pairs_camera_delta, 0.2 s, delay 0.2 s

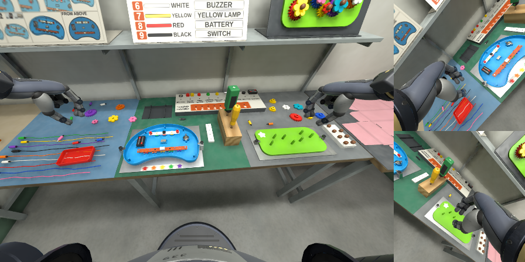R 348 -41 397, 0 66 75, -24 -73 64, 20, tips 15 29 124, 24 64 126, 6 64 126, -9 40 66, -22 39 60. L -361 -42 394, 0 66 75, -24 73 -64, 20, tips 15 -30 125, 24 -64 125, 6 -64 126, -10 -40 66, -22 -39 60. Base. Head 0 49. Camera 534, 0 -66 -75

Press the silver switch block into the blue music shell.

R: position x=+13 y=-2 z=-4 rotation rx=-0.5 ry=+0.2 rz=-0.5 grip=-1 thumb thumb_x=+0 thumb_y=+0 thumb_z=+0 index index_x=+0 index_y=+0 index_z=+0 middle middle_x=+0 middle_y=+0 middle_z=+0 ring ring_x=+0 ring_y=+0 ring_z=+0 little little_x=+0 little_y=+0 little_z=+0 | L: position x=+0 y=+0 z=+1 grip=+1 index index_x=+0 index_y=+0 index_z=+0 middle middle_x=+0 middle_y=+0 middle_z=+0 ring ring_x=+0 ring_y=+0 ring_z=+1 little little_x=+0 little_y=+0 little_z=+0 | base forward=+0 left=+0 turn_left=+0.0 | head pan=+0.1 tilt=-0.2
